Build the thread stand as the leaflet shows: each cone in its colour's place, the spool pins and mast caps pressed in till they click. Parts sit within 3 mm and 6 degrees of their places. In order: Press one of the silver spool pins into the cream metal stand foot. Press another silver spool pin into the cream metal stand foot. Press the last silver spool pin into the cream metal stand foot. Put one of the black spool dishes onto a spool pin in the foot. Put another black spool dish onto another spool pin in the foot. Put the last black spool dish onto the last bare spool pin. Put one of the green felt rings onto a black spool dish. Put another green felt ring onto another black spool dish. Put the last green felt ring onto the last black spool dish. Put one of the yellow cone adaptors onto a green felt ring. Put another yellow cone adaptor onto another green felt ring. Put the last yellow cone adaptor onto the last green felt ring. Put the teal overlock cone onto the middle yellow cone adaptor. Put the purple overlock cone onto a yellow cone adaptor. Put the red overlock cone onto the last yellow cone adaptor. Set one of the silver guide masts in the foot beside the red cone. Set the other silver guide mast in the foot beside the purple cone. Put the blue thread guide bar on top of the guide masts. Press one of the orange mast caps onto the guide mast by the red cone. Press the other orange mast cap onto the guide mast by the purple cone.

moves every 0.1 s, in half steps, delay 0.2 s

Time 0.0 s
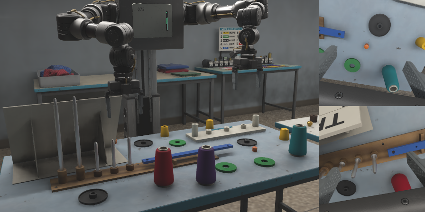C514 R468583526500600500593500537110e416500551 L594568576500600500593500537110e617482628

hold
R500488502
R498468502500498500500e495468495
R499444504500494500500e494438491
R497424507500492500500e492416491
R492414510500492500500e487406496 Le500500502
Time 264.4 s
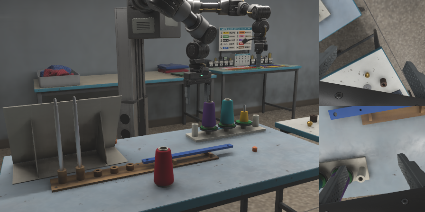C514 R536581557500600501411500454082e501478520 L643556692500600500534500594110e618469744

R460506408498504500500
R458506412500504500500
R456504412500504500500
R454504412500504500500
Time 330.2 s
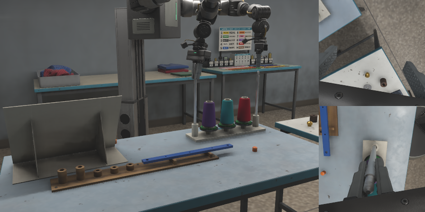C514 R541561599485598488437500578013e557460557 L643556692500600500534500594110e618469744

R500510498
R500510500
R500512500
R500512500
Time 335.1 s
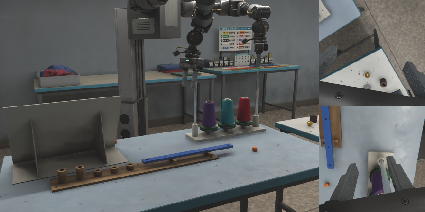C514 R532568583487599490440500580048e540468538 L643556692500600500534500594110e618469744

R495536424503510493500e386532437
R498544427503510493500e392536448
R496552430503510493500e398542463
R499556433503510493500e412540475
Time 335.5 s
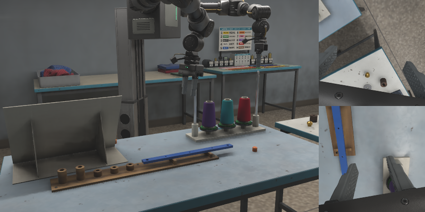C514 R530576566490599494445500584048e516474524 L643556692500600500534500594110e618469744

R497560438503510493500e430532484
R498564440503510493500e445526489
R498562440503510493500e456522493
R496562442503510493500
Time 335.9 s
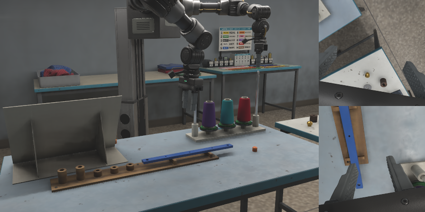C514 R530589552494600497452500588048e500481520 L642556692500600500534500594110e618469744

R496564444503512491500
R497568448503512491500
R497574460
R498578474
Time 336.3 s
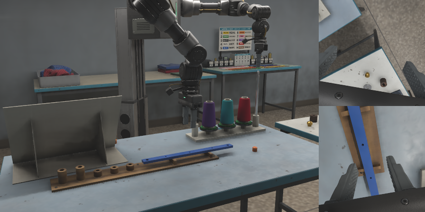C514 R529603539499600500459500591048e494487520 L643556692500600500534500594110e618469744

R500564488500502498500
R499544496e518526511
R500522500
hold
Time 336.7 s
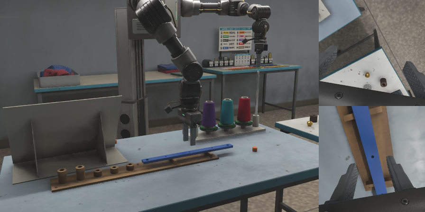C514 R529617535500600500461500592048e497495522 L643556692500600500534500594110e618469744

hold
hold
hold
R502508502
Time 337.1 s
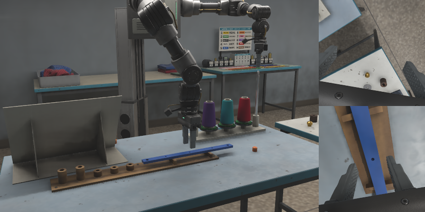C514 R528618535500600500461500592048e498495523 L643556692500600500534500594110e618469744

R505516503
R507522503502498500500
R504528501
R503532504
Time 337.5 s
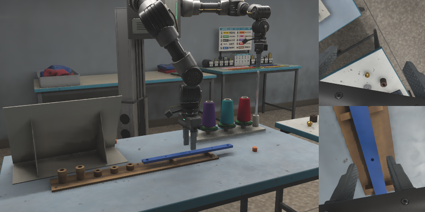C514 R529621536500600500460500592048e500498524 L643556692500600500534500594110e618469744

R498530502
R498524502e501524508
R500518500e497522507
R500510500e497512505
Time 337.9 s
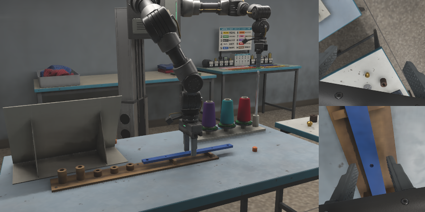C514 R530627536500600501460500592048e501503526 L643556692500600500534500594110e618469744

Re498504502
hold
hold
hold
R500498500500500500460
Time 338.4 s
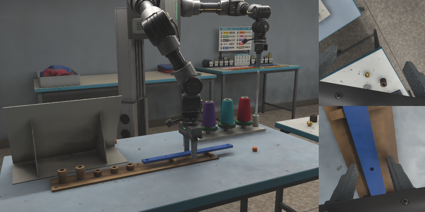C514 R530629536500600501460500592048e501504527 L643556692500600500534500594110e618469744

R500500500500500500460
R500500500500500500460
R500500500500500500465
hold
hold
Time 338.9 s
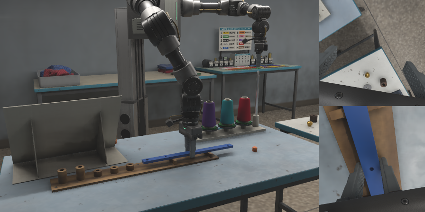C514 R530629536500600501460500592026e501504527 L643556692500600500534500594110e618469744

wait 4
R500486500
R498474500
R500470500
R500470502
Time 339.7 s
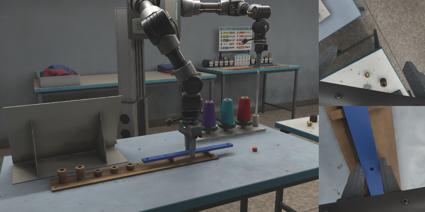C514 R530626536500600500460500592026e500502526 L643556692500600500534500594110e618469744

R507464503
R511458506
R523444516
R535432526
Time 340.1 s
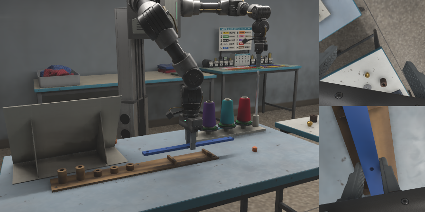C514 R531618537500600500460500592026e498498523 L643556692500600500534500594110e618469744

R547434537
R554440543e543474503
R560444542
R564442540
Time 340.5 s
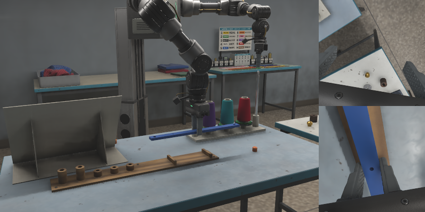C514 R540605544500600500460500592026e502491522 L642556692500600500534500594110e618469744

R566446541
R568452541
R566452541
R562448540
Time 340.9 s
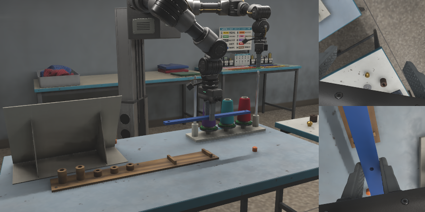C514 R555593553500600501460500592026e514487525 L643556692500600500534500594110e618469744

R560444542
R560444542e561468526
R564444542
R564446544
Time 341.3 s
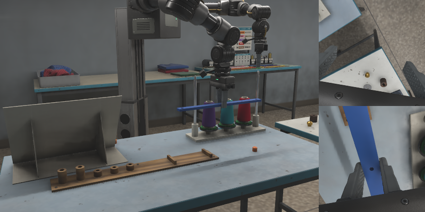C514 R568582562500600500460500592026e526482530 L643556692500600500534500594110e618469744

R561450550
R556450555
R548450557
R541450560e552458542
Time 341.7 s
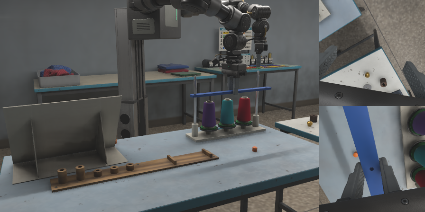C514 R581570572500600500460500592026e539476538 L643556692500600500534500594110e618470744

R530448568e553446546 Le502500500
R521448575e549440548
R516454578e543448547
R509462578e539466548
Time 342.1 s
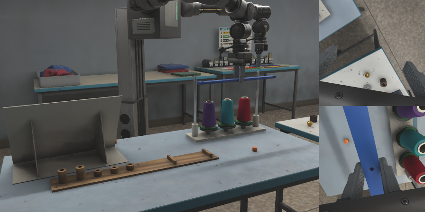C514 R588559587500600500460500592026e549465547 L643556692500600500534500594110e618469744

R498474580e534484545
R488480585e536478553
R477490587e536476557
R472494584e532484553
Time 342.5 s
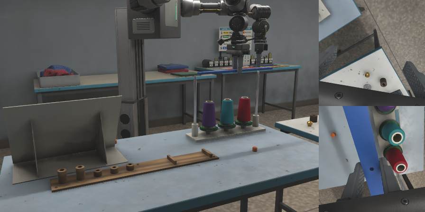C514 R588553604500600500460500592026e558460558 L643556692500600500534500594110e618470744

R476508559e523504537
R485518533
R494514513
hold
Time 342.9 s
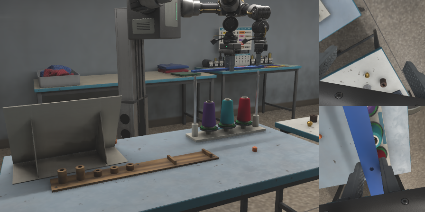C514 R584554618500600500460500592026e563459567 L643555693500600500534500594110e618469744

R500500498
hold
hold
hold
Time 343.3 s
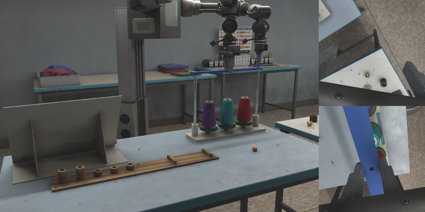C514 R584556618500600501460499592026e563460567 L643556692500600500534500594110e618469744

hold
hold
hold
R498502500
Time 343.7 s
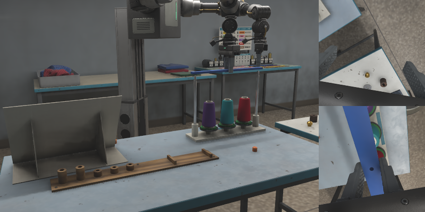C514 R584555618500600501460500592026e563460567 L643556692500600500534500594110e618469744

R496504501
R498506500
R500506500
R498506500
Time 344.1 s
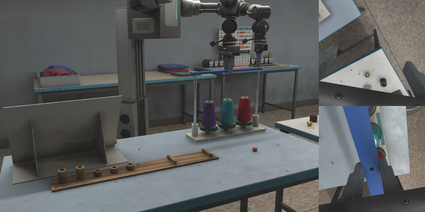C514 R583557618500600500460500592026e563461567 L643556692500600500534500594110e618469744

R498506500
R498508500
R500508500
R500506500
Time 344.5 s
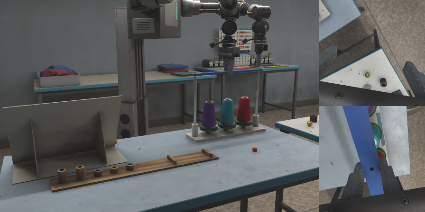C514 R583558618500600501460500592026e563462567 L643556692500600500534500594110e618469744

R500504502
R500506500
R500506500
R498506500
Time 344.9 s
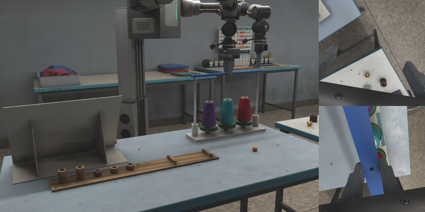C514 R583560618500600500460500592026e564463567 L643556692500600500534500594110e618469744

R498506500
R498508500
R500506500
R500506502
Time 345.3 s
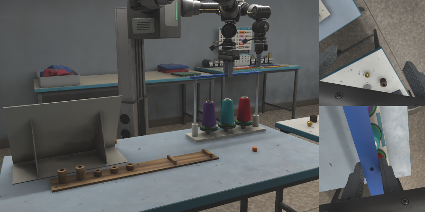C514 R583561618500600500460500592026e564464567 L643556692500600500534500594110e618469744

R500506500
R500506500
R500506500
R498506500
